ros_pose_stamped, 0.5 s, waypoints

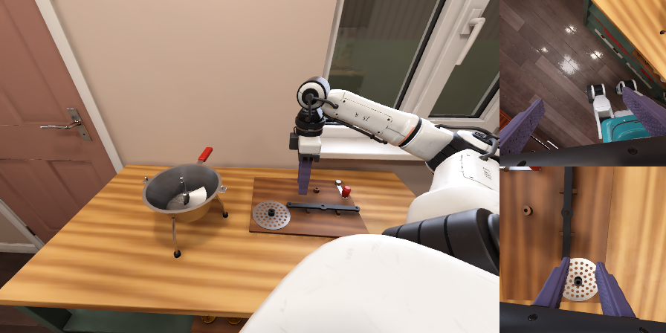R 299 -506 150, -5 -2 -100, -51 86 1, 42. L 378 227 468, 0 0 -100, 0 -100 0, 128. Base. Head -50 34. Camera 127 -67 518, 54 -63 -56, -76 -65 0
right_pose: {position: {x: 0.2988, y: -0.5060, z: 0.1501}, orientation: {x: 0.265, y: -0.964, z: 0.001, w: 0.027}}
right_gripper: {position: 0.0420}
left_pose: {position: {x: 0.3777, y: 0.2266, z: 0.4679}, orientation: {x: 1.000, y: 0.001, z: 0.001, w: 0.001}}
left_gripper: {position: 0.1280}
base: {forward: 0.0000, left: 0.0000, turn_left: 0.000}
head: {pan: -0.864, tilt: 0.597}

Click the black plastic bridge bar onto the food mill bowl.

right_pose: {position: {x: 0.2293, y: -0.6080, z: 0.0642}, orientation: {x: 0.312, y: -0.950, z: 0.000, w: 0.001}}
left_pose: {position: {x: 0.3778, y: 0.2266, z: 0.4678}, orientation: {x: 1.000, y: 0.001, z: 0.001, w: 0.001}}
